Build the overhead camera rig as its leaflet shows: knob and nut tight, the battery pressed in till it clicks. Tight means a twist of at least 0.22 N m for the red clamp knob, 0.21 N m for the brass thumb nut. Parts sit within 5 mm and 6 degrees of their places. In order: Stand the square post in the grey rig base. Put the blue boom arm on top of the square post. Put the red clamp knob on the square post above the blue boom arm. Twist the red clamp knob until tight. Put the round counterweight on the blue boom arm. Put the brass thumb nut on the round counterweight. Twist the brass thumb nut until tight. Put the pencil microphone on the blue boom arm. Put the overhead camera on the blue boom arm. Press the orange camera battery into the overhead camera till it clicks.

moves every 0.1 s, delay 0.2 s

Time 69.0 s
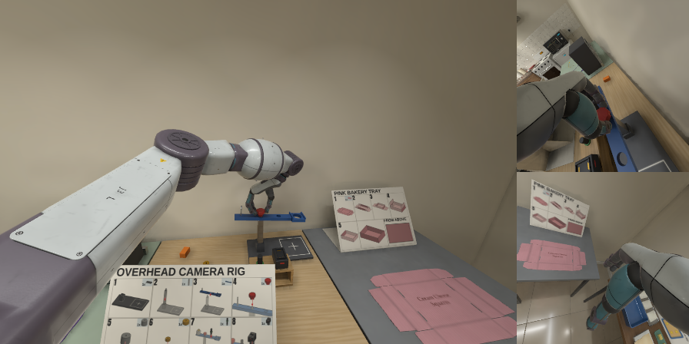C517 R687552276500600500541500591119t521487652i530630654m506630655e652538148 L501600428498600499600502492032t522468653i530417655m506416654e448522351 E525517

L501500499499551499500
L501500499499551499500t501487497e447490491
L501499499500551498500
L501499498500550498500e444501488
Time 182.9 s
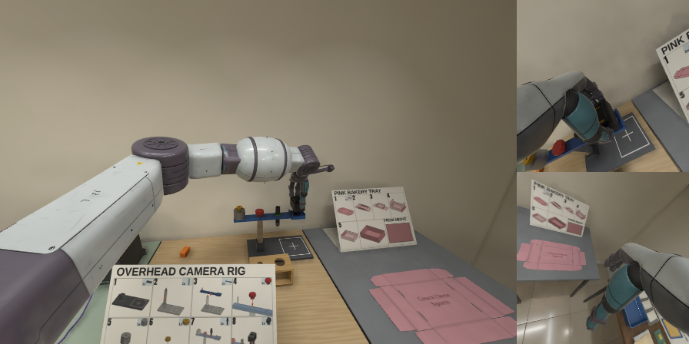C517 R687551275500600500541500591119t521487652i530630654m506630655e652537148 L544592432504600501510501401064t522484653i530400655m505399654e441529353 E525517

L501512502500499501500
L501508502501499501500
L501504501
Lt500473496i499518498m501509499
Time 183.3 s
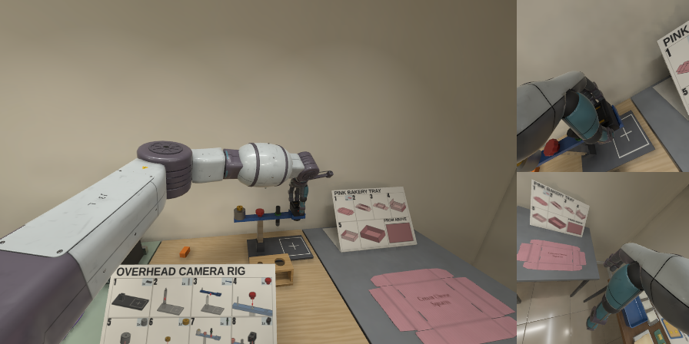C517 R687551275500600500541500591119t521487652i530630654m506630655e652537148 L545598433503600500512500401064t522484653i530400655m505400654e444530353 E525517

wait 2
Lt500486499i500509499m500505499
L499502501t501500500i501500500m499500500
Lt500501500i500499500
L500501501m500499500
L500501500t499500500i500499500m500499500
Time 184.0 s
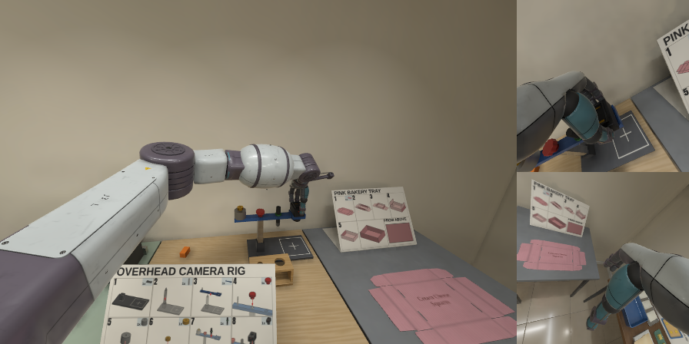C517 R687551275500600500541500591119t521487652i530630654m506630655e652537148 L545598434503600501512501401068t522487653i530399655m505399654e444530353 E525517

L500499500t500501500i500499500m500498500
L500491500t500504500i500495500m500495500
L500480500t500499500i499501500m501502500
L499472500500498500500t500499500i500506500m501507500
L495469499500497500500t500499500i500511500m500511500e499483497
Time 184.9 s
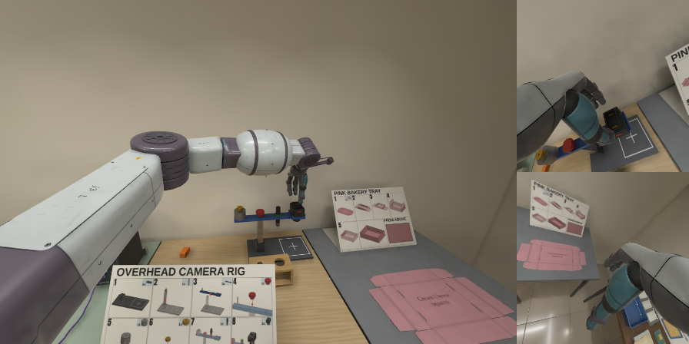C517 R687551275500600500541500591119t521487652i530630654m506630655e651537148 L538580433503600502520501402062t521485653i530402654m505402654e439521351 E525517

L447483494499489501500t500499500i500504500m500504500e462490493
L445490495499488501500t500495500i500503500m500504500e462492492
L445496495499487501500t500495500
L447498495499487501500t500495500
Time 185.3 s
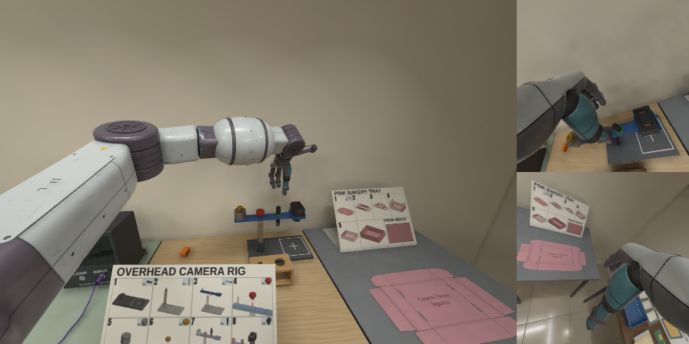C517 R687551275500600500541500591119t521487652i530630654m506630655e652538148 L517573431503600502536501407052t522481653i530408654m506407654e423517348 E525517

L447504495499486501500t500495500i500503500m500501500
L445508495499486501500t501485498i500510499m500505499e467503491
L445512495499486501500t500499500i500499500m500499500e467504490
L446513495499486501500m500499500e467506489
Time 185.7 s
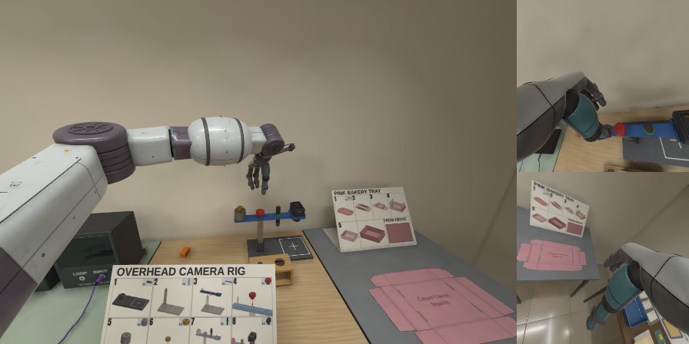C517 R687551275500600500541500591119t521487652i530630654m506630655e652538148 L493574428502600502555501416041t522473653i530412654m506410654e407518345 E525517

L447516494499486501500i500494501e470508490
L448519493498486501500e471511490
L450522493499486501500e473511490
L451525493499486501500e474513490
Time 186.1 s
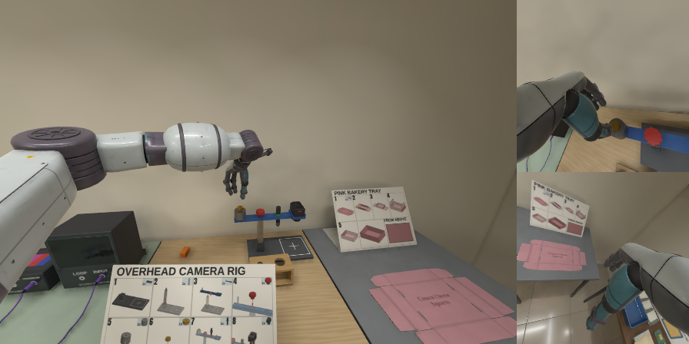C517 R687551275500600500541500591119t521487652i530630654m506630655e652537148 L473579426502600502569500427045t521475653i530409655m506409654e397520341 E525517

L451525495499486500500e475515490
L450528497499486500500e476514489
L452529497499486501500
L455529495499486501500
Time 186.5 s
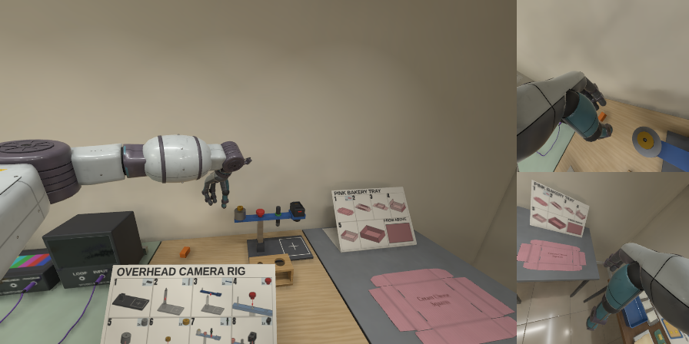C517 R687551275500600500541500591119t521487652i530630654m506630655e652537148 L449591423502600501584499446046t521475653i530409655m506409654e382528335 E525517

L459533495499487501500
L461538496500487501500e486515493
L463542496500488500500e488513494
L465544495500488500500e491513495
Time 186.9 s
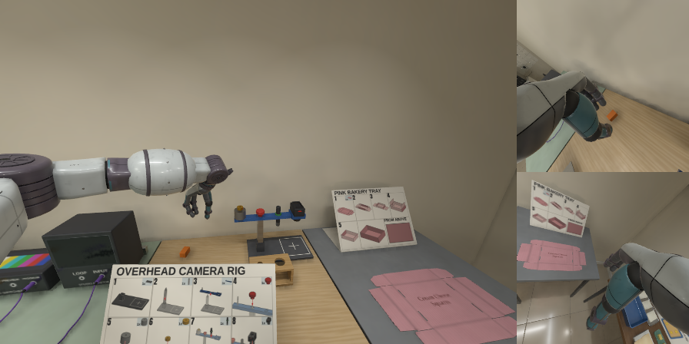C517 R687551275500600500541500591119t521487652i530630654m506630655e652537148 L431605421501600501593500464046t521475653i530409655m506409654e374534331 E525517

L469547495499488501500
L474546497500489500500
L478543498500491500500
L482534499500493500500
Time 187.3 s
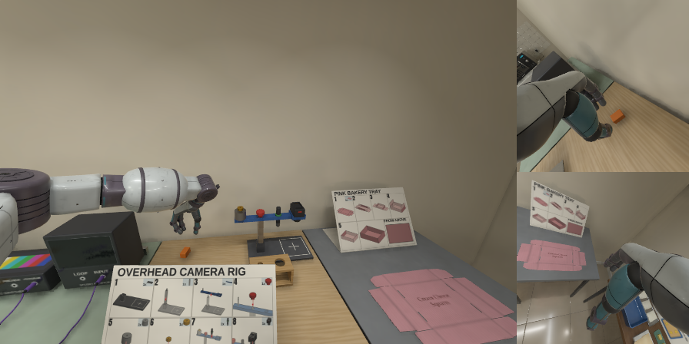C517 R687552276500600500541500591119t521487652i530630654m506630655e652538148 L417626420501600500598499480046t521475653i530409655m506409654e372542330 E525517

L487524499500495500500
L492516499500497500500e502502502
L497508499
L500503499500499501500
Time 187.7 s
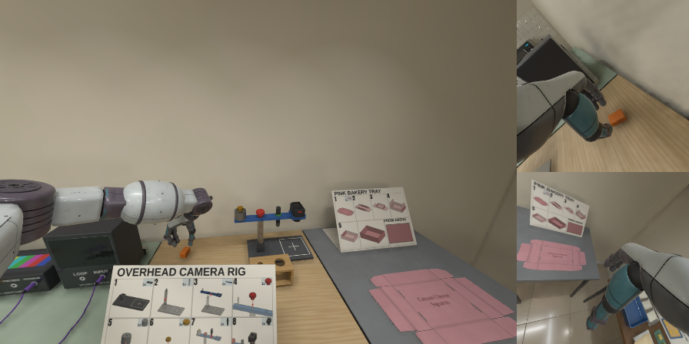C517 R687551275500600500541500591119t521487652i530630654m506630655e652537148 L411637419501600500599499488046t521475653i530409655m506409654e372545330 E525517

hold
hold
hold
L499508505
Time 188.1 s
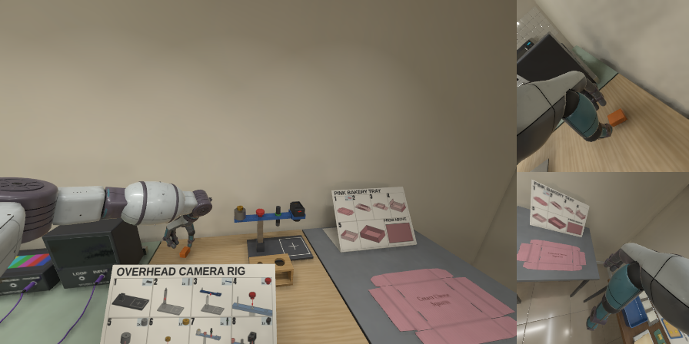C517 R687551275500600500541500591119t521487652i530630654m506630655e652537148 L411638419500600500599500489046t521475653i530409655m506409654e372545331 E525517

L499516510501500500500
L499522511
L498522510t500497500i500503499m500501500
L499521506t500494500i500506499m500504500
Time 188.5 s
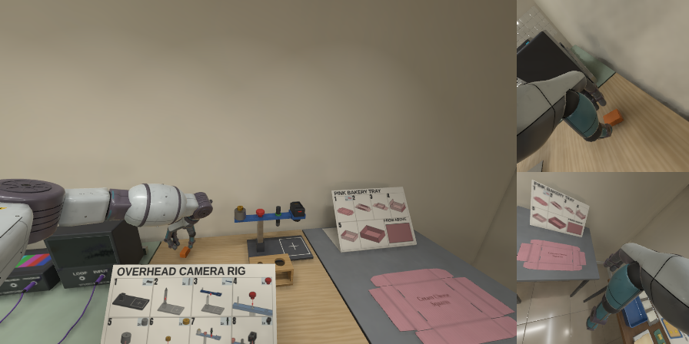C517 R687551275500600500541500591119t521487652i530630654m506630655e652537148 L411644422500600500599500489046t521475653i530409655m506409654e375547333 E525517

L501517502t500491500i500509500m500508500
L501510500t500489500i500510500m500510500
Lt500490500i500510500m500511500
Lt500499500i500501500m501500500
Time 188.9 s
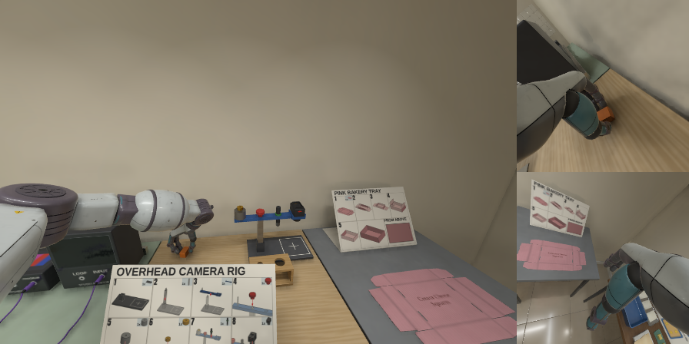C517 R687551275500600500541500591119t521487652i530630654m506630655e652537148 L411651424500600500599500489029t522466653i530417655m506417654e377550335 E525517

Lt501491497i500505498m500501499
Lt502481494i499511496m500503498
Lt502477492i499515495m500507497
Lt502479493
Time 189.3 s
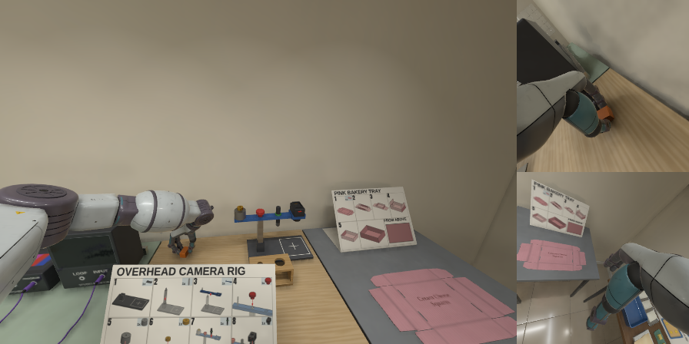C517 R687551275500600500541500591119t521487652i530630654m506630655e652537148 L411651424500600501599500489024t522463653i530420654m506418654e377550334 E525517

Lt502478493i500517495m500509497
hold
hold
L500489499500501500500e497493498
L500476499500503500500e492487494
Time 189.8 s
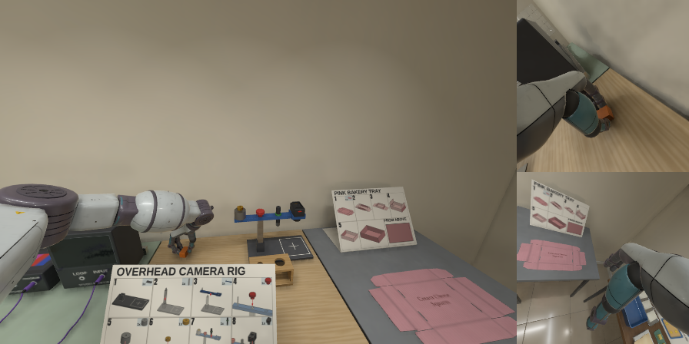C517 R687551275500600500541500591119t521487652i530630654m506630655e652537148 L411651424500600501599500489022t522462652i530420654m505419654e377550334 E525517

L503463500500509500500
L506456500499515500500
L510453501499517500500
L514453501500518500500e487483489
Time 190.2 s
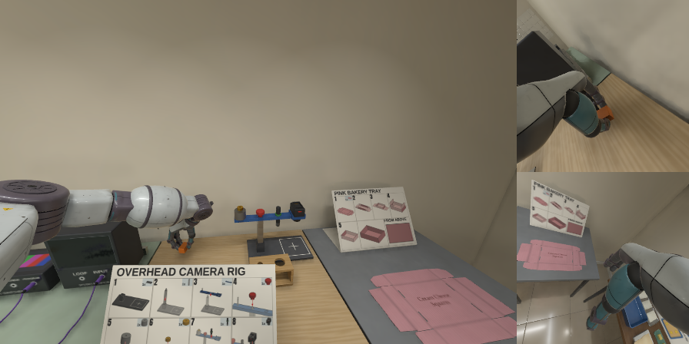C517 R687551275500600500541500591119t521487652i530630654m506630655e652537148 L412640424500600500598500480022t522462652i530420654m505419654e372545331 E525517

L518458500500519500500
L521462499500519500500
L522465500500518500500
L523466502500518500500
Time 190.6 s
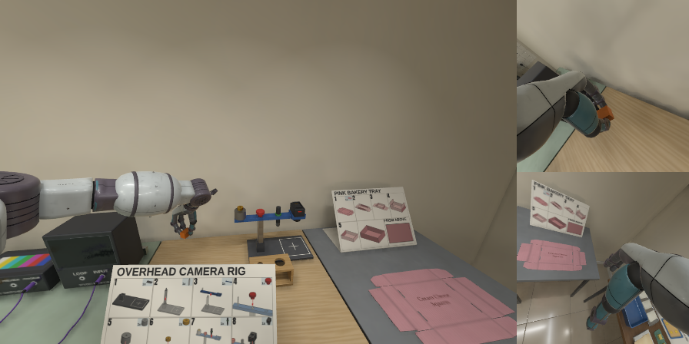C517 R687551275500600500541500591119t521487652i530630654m506630655e652537148 L418620424500600500589500454022t522462652i530420654m505419654e367539326 E525517

L525468502500519500500
L526470501500519500500e499490497
L526471501500519500500e500488498
L526472501500519500500
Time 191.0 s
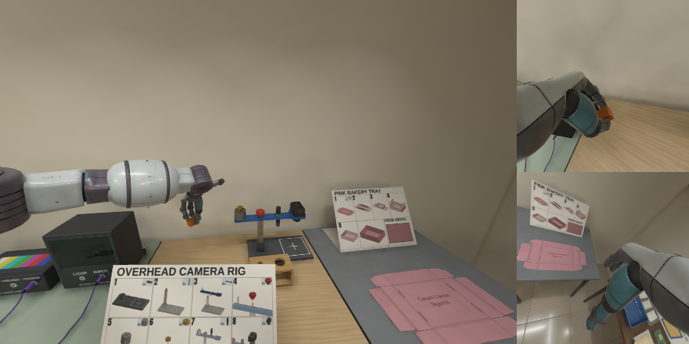C517 R687551275500600500541500591119t521487652i530630654m506630655e652537148 L428606424499600500572501431022t522462652i530420654m505419654e366536325 E525517

L526473502500518500500
L526476501500518500500
L528478502500519500500
L529478503500519500500
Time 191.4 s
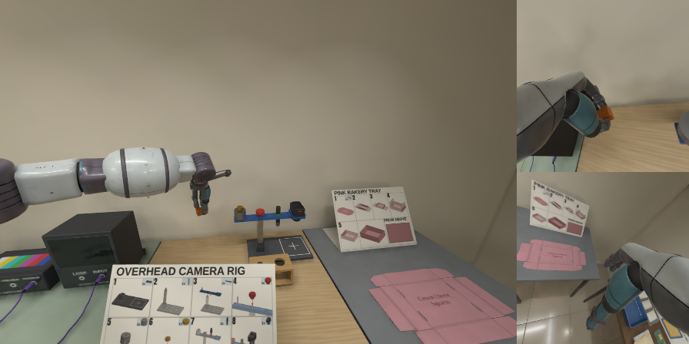C517 R687551275500600500541500591119t521487652i530630654m506630655e652537148 L440594425498600500550501414022t522462652i530420654m505419654e367532325 E525517

L530480503500519499500e506490503
L530481502501519499500
L531482501501518499500
L532484500500518500500
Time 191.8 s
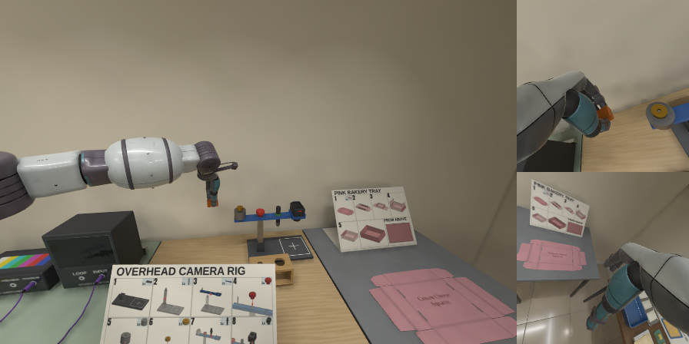C517 R687551275500600500541500591119t521487652i530630654m506630655e652537148 L452585426498600501524501403022t522462652i530420654m505419654e369529326 E525517

L532484502500519500500
L532484503500519499500
L533485502500518499500e512493507
L535486500501519499500e514492508
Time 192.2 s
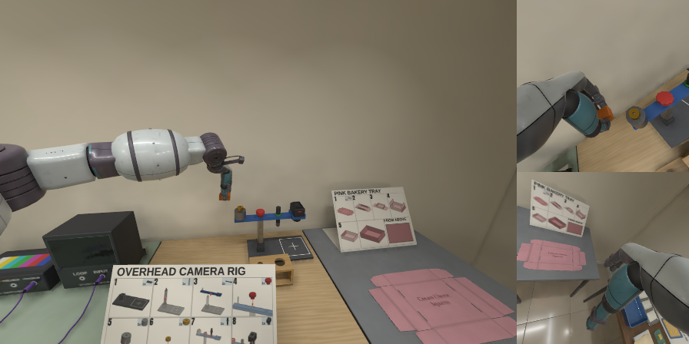C517 R687551275500600500541500591119t521487652i530630654m506630655e652537148 L466578426498600502496502400022t522462652i530420654m505419654e374527329 E525517

L535487500501519500500e514494508
L535488501501519500500e516494509
L535489502500518499500
L534489503500518499500
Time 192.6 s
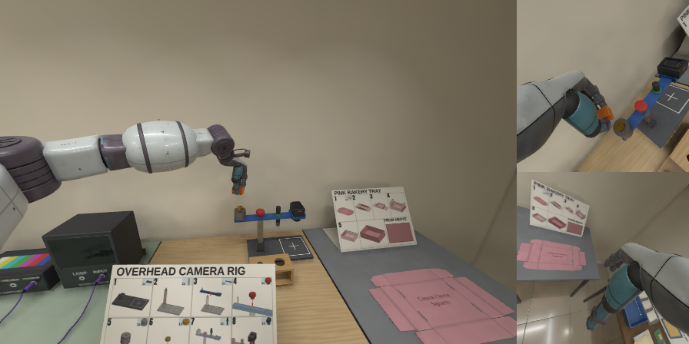C517 R687551275500600500541500591119t521487652i530630654m506630655e652537148 L481572427498600503468502405022t522462652i530420654m505419654e381523333 E525517

L535490504500519499500
L537491503500519499500
L538492502501518500500e526498513
L538495501501518500500e526499512
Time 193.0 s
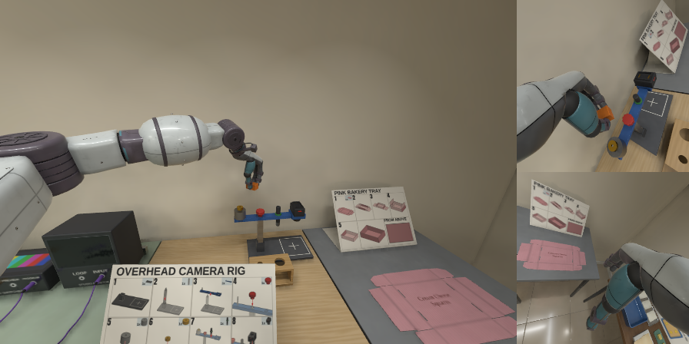C517 R687551275500600500541500591119t521487652i530630654m506630655e652537148 L497567428499600503443502418022t522462652i530420654m505419654e390523339 E525517

L540496501500519499500e529502513
L541501501500519499500e531507514
L542501503501518499500e534507514
L541505503500518500500e538508514
